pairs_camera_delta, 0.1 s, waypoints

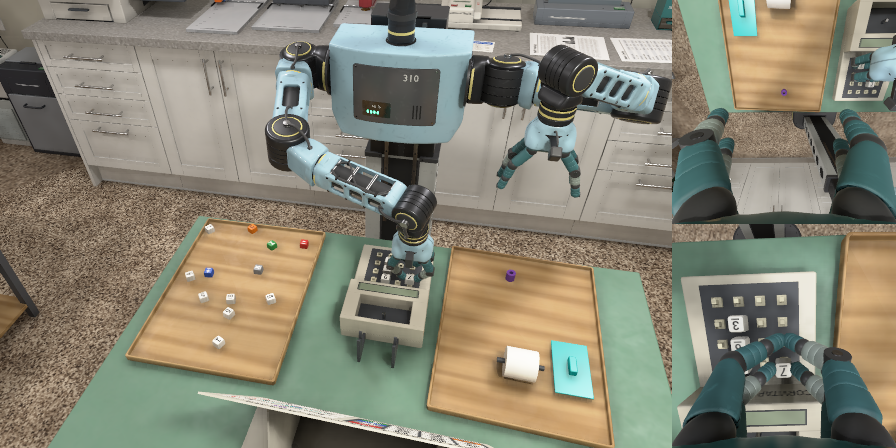R 167 100 1165, 9 58 81, 97 14 -22, 0, tips 19 -5 130, 19 6 130, -19 14 131, -19 -16 131. L 381 -81 998, 4 75 66, -97 -13 20, 112, tips 19 66 131, 19 -66 131, -19 -66 131, -19 66 131. Base. Camera 909, -4 -75 -66

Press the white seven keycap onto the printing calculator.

R: position x=+0 y=+8 z=+7 rotation rx=+0.0 ry=+0.3 rz=+0.3 thumb thumb_x=+0 thumb_y=+8 thumb_z=-4 index index_x=+0 index_y=-14 index_z=-7 middle middle_x=+0 middle_y=-16 middle_z=-7 ring ring_x=+0 ring_y=+16 ring_z=-7 | L: position x=+0 y=+1 z=+0 rotation rx=-0.1 ry=+0.0 rz=+0.0 | base forward=+0 left=+0 turn_left=+0.0
